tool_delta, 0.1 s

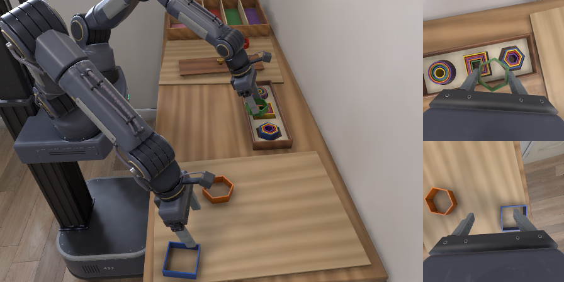R -51 666 453, 30 95 -2, -8 0 -100, 89. L 139 664 913, 41 91 -8, -21 1 -98, 65. Base. Camera 750, -1 67 74, 100 1 0

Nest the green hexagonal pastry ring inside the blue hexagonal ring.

R484542503499500502500 L530539519492501516495 B500500500
